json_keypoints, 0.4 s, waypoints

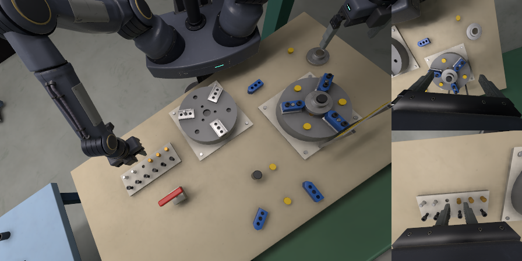R 477 -309 105, 0 1 -100, -43 90 1, 32. L 302 400 293, 0 0 -100, 0 100 0, 110. Base. Camera 638 22 763, -31 -14 -94, 13 97 -19
{"right": {"points": [477.1, -309.7, 224.6, 487.9, -331.9, 104.4, 465.6, -285.4, 104.8]}, "left": {"points": [302.5, 399.8, 412.9, 302.4, 464.8, 292.9, 302.4, 334.8, 292.9]}, "base": [0.0, 0.0, 0.000]}

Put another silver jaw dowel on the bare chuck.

{"right": {"points": [521.9, -370.8, 181.1, 531.8, -394.0, 61.0, 509.5, -347.4, 61.2]}, "left": {"points": [302.4, 400.0, 412.2, 302.2, 465.0, 292.2, 302.2, 335.0, 292.1]}, "base": [0.1, 0.2, -0.001]}
